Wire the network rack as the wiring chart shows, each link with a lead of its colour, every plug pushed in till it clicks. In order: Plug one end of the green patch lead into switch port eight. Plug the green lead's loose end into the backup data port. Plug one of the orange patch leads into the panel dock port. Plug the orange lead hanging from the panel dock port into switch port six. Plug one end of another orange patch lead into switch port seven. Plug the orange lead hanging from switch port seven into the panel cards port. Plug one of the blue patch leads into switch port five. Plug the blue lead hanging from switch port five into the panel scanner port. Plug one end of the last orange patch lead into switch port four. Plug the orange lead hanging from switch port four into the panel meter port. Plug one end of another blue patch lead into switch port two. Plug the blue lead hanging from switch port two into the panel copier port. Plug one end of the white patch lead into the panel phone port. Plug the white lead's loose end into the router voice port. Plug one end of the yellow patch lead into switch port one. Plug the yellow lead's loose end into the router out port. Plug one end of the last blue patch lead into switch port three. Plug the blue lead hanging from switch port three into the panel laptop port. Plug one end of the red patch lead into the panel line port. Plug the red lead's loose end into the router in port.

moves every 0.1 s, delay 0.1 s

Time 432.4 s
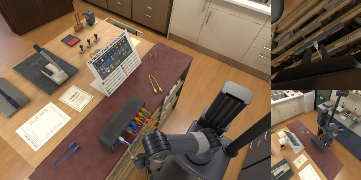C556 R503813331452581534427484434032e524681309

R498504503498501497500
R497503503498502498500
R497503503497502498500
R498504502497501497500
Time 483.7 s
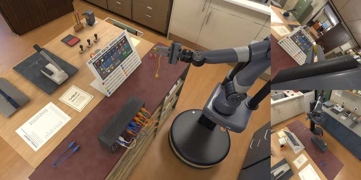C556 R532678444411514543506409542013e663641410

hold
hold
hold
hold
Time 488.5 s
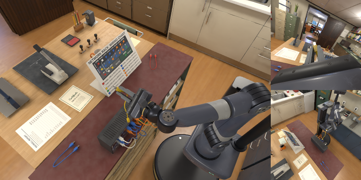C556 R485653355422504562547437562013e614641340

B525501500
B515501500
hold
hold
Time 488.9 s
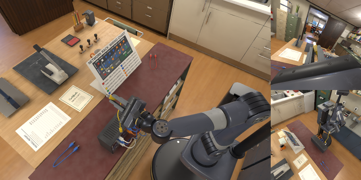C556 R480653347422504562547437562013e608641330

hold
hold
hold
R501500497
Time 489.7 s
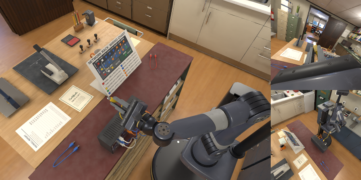C556 R481654344421504562546438563013e608641330

R509503472498497499500
R508503470498497499500
R506503468498497499500
R505506469498497498500
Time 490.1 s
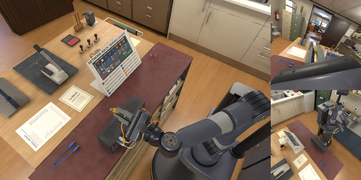C556 R485655331419507558542439567013e609641331

R505509472499498497500
R505515476500499496500
R505520481500500495500
R503526487501502494500
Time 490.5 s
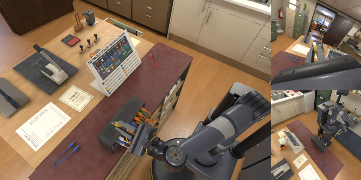C556 R487660320418512556538438569013e607641330

R502529492502504493500
R501533495503505492500
R501534497504505491500
R501534499504505491500
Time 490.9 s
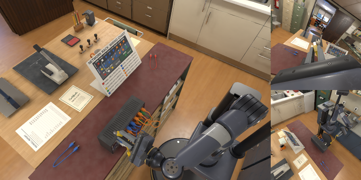C556 R488674316423518561535432564013e602641327

R501534499504505492500
R501535498505505492500
R501533497505506491500
R501531497505506491500
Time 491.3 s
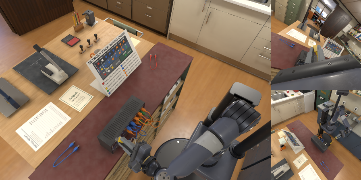C556 R488688316430523568530423556013e594642321

R502531498506506492500
R503532499506506492500
R502532499506506492500
R502532499506506492500
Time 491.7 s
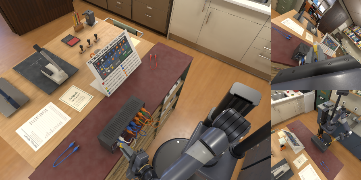C556 R489702314440525576525415547013e585645314

R502530499506506493500
R501519499504504495500
hold
hold
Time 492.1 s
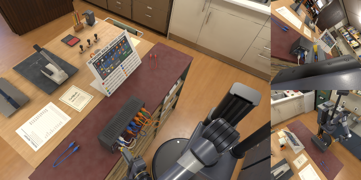C556 R490712314448524582520410539013e576649307

hold
R502512500503502497500
R503525500506506494500
R502531501508508493500
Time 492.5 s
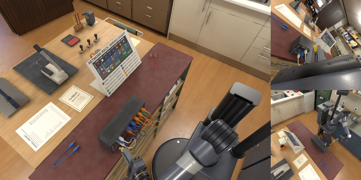C556 R490716314450523583518409536013e574650306

R502531503508508493500
R502530504507507493500
R502531504507508494500
R503531506507508494500
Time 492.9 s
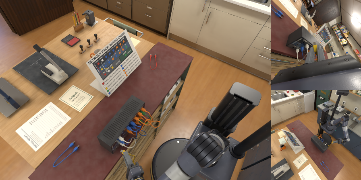C556 R491729315462517591512404523013e563658298

R504529506507508494500
R503529505507508495500
R502530504507508495500
R501530503506507495500
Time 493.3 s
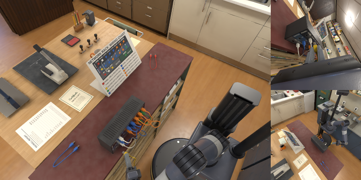C556 R492743317475510596506401511013e552669291

R501529503506507496500
R501526505505506497500
R500522507504505498500
R498516509503504499500
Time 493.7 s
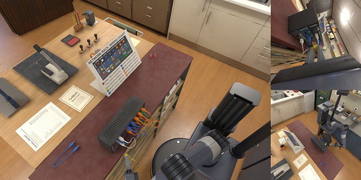C556 R492755318485502599501400503013e542683287

R496513511501502499500
R496510514
R495508516500500500500
R494506514
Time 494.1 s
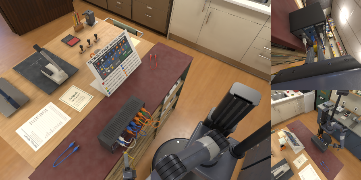C556 R490760323488501599500400501013e537689288

R494504513
R494503511
R493503510
R493502507
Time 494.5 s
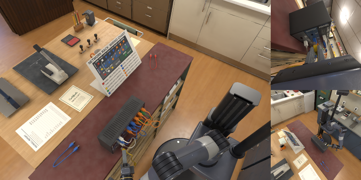C556 R487762328488500599500400501013e535690291

R495500505
R497500504
R498500504
hold
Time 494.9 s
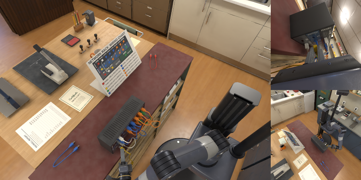C556 R485763330488500599500400501013e533692293

hold
hold
hold
hold
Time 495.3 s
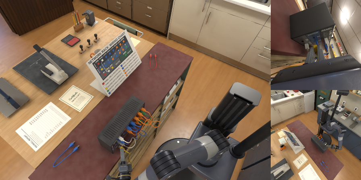C556 R485763331488500599500400501013e533692293

hold
hold
hold
hold
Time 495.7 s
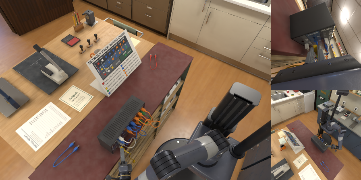C556 R485763331488500599500400501013e533692293

hold
hold
hold
hold
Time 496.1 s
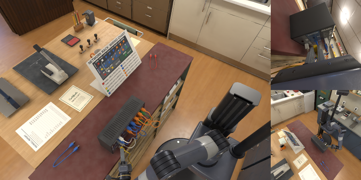C556 R485763331488500599500400501013e533692293

hold
hold
hold
hold
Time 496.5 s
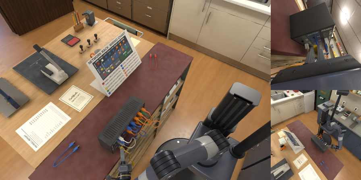C556 R485763331488500599500400501013e533692293

hold
hold
hold
hold
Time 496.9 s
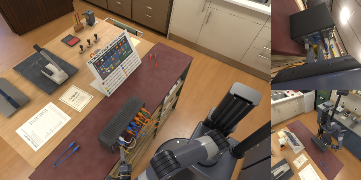C556 R485763331488500599500400501013e533692293

hold
hold
hold
hold
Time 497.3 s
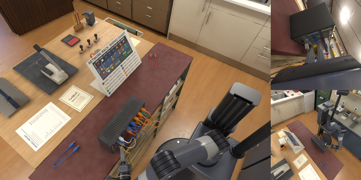C556 R485763331488500599500400501013e533692293

hold
hold
hold
hold
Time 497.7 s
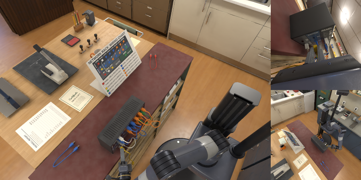C556 R485763331488500599500400501013e533692293

hold
hold
hold
hold
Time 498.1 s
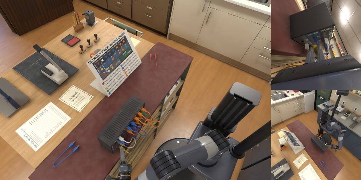C556 R485763331488500599500400501013e533692293

hold
hold
hold
hold
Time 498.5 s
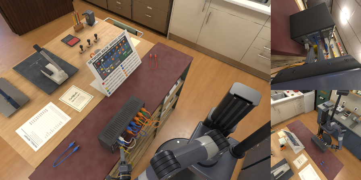C556 R485763331488500599500400501013e533692293

hold
hold
hold
R499498501
R496498501
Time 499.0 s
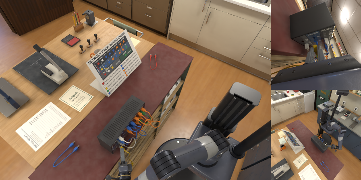C556 R485763331488500599500400501013e533692293

R495499501
R496499500
R496499501
R496500501
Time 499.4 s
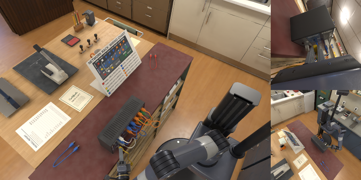C556 R483763331488501599500400501013e532692293

R497500502
R499499502
R500499503
R499499502
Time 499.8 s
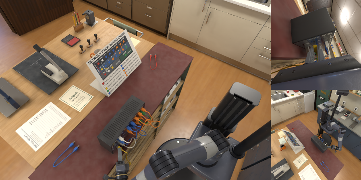C556 R481763331488500599500400500013e532693294

R499499502
R500500503
R500500503
R499499503
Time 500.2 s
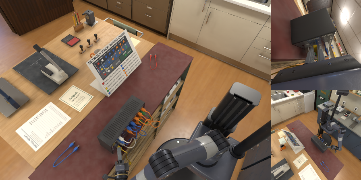C556 R480762332488500599500400500013e532693294

R498499504
hold
R499499504
R499499504
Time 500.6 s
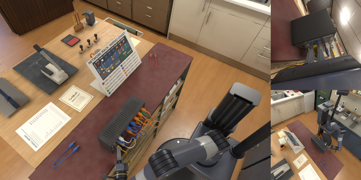C556 R480762332488501599500400501013e531693295

R498499504
R498499504
R498499504
R498499504
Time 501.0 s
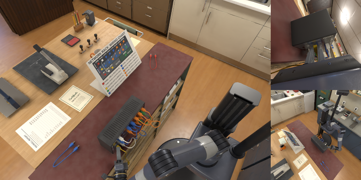C556 R479762332488501599500400501013e531693295

R497499504
R497499505
R497499505
R497499505
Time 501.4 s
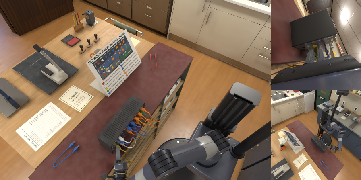C556 R479762333489501599500400501013e531694295

R496499506
hold
R497499506
R497499506
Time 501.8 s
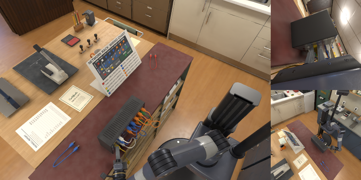C556 R478762333488501599500400501013e530694296

hold
hold
R499499505
R500499503
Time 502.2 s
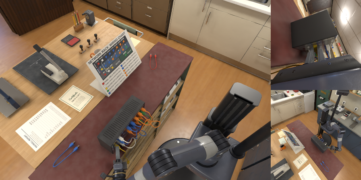C556 R478762333489500599500400500013e530694296

R502499502
R503499502
R504498502
hold
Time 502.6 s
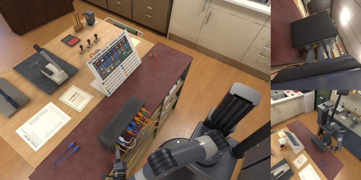C556 R478763333487501599500400501013e531693295

hold
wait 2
R501499500500500500500
hold
hold
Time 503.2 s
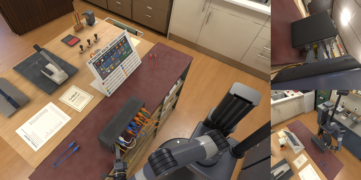C556 R478762333486501599500400501013e531693295

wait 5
R501499500500500500515
R501499500500500500514
hold
hold
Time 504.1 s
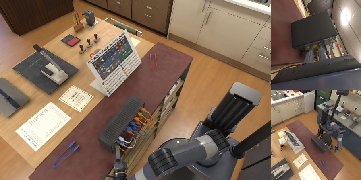C556 R478762333486501599500400501023e531693295

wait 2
R502500500500501500500
R503500499501502500500
R502500496
R502500493
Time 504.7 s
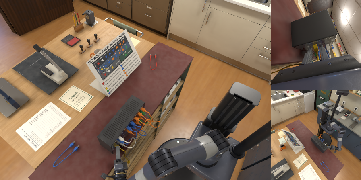C556 R479763333488500599500400500027e531694295

R504499491
R505499489
R508499486
R512500484500499499500
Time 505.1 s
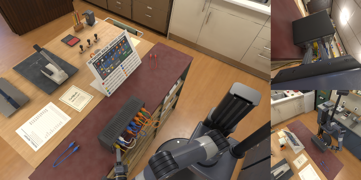C556 R480763329488500599500400500027e532694293

R514500484500497496500
R514500486500496494504
R514501489500494491500
R513503491501492489500
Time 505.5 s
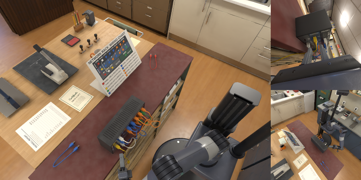C556 R485763322484501599495400500031e535692288

R513503492501492488500
R513504492501492488500
R513504492501491488500
R513505493501491488500
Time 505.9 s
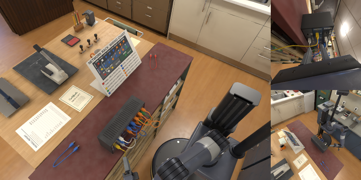C556 R490764318473503596478403497031e540688284

R514505492501491487500
R514505492501491487504
R513506493502491487500
R511507494502491486500
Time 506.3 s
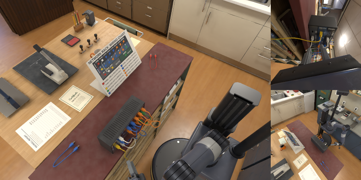C556 R496767314460507591460409490035e545684281

R509512494501491486500
R508518495501491485500
R506523497502492484500
R504525499502492484504
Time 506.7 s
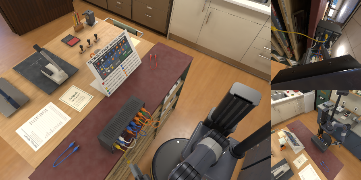C556 R500772311450515586444420481035e548683278

R503526499501493485500
R504526499501493485500
R504526498501493485500
R504526498501493485500
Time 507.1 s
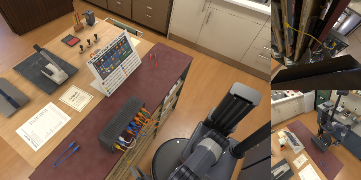C556 R502784311446524580429435472039e547687276

R504526498501493485500
R504526499500493485500
R504523500500494487500
R504520501500494489500
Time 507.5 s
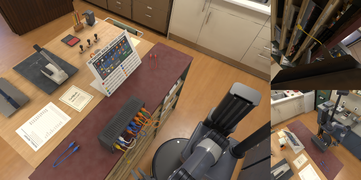C556 R503795310444535575420453463039e546691275

R503514501500496492500
R502508501500498495500
R501503500500499498500
hold
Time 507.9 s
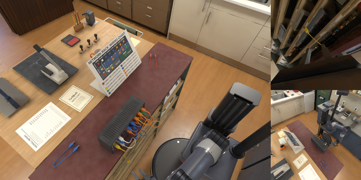C556 R505802310444542572417463457039e545693274

hold
hold
hold
R500500501
hold
hold
R500499501
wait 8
R500501502500498499500
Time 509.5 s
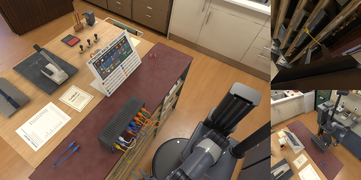C556 R504802310444542572417464457039e544693274

R500503503500496497500
R499505505499493495500
R497506507499491493503
R496509510499488492500
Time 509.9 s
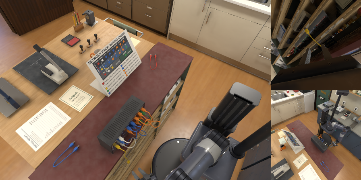C556 R504803311442545568419467452039e544693276

R495511511498487490496
R496512511497487489500
R497513511497487489500
R497514512496487489500
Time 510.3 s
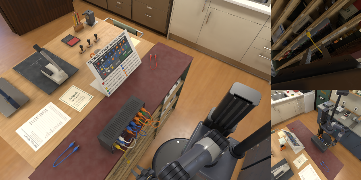C556 R502808315438555556425477439036e539691283

R496513512496488489500
R495514513495488489500
R495515513495488488496
R497515514495488489500
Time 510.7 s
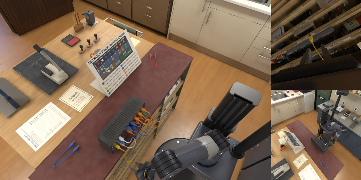C556 R500814320439568541434485426036e533690295

R498515514495488489496
R499513513495489491500
R498511511496490492500
R499508508497493494500
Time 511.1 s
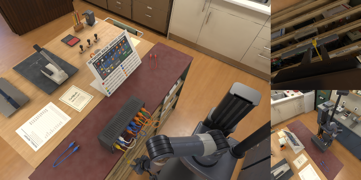C556 R499821326445579525446489417031e528690310

R500505505498496497500
R500503502499498498500
R500501501500499499500
hold
